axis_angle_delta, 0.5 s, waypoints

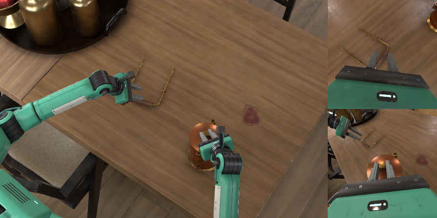R 678 -287 967, 57 60 -56, 73 -69 0, 21. L 776 35 870, 45 -45 -77, -84 -52 -19, 30. Camera -92 -575 2714, 40 24 -88, 43 -90 -4

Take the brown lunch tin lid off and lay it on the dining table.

right position: 0.0 0.0 0.0; rotation: -0.75 -0.65 -0.12 0.1; gripper: 0.0
left position: 0.9 1.7 3.4; rotation: -0.71 0.02 0.70 18.7
